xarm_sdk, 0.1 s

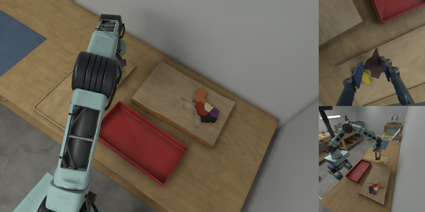R 560 258 89, 0 0 -100, -98 17 0, 47. Base. Camera 54 -160 1015, 46 16 -87, 53 -84 12
arm.set_servo_cartesian([559.9, 258.1, 89.1, 180.0, 0.0, -100.0])
arm.set_gripper_position(291)
base.move(0.0, 0.0, 0.0)

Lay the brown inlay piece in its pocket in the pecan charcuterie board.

arm.set_servo_cartesian([569.0, 225.7, 97.8, 179.9, 0.0, -116.1])
arm.set_gripper_position(231)
base.move(-0.1, 0.0, 0.0)
